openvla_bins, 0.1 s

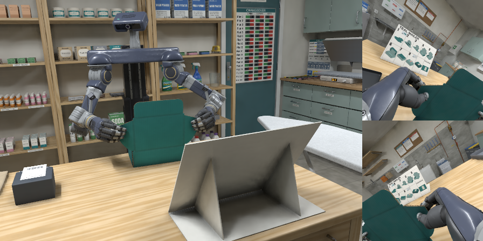R -229 38 1159, 96 25 7, 3 17 -99, 0, tips 15 39 124, 20 53 125, 4 53 124, -12 51 122, -28 51 109. L 51 10 1240, -79 44 -43, -53 -11 84, 0, tips 16 -39 124, 21 -53 126, 4 -52 125, -12 -50 122, -28 -49 110. Base. Camera 1347, -3 -97 -25

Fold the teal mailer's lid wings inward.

128 129 129 127 131 129 0 128 128 128 128 128 128 128 128 128 128 128 128 128 128 128 128 128 129 128 124 126 0 128 128 128 128 128 128 128 128 128 128 128 128 128 128 128 128 128 128
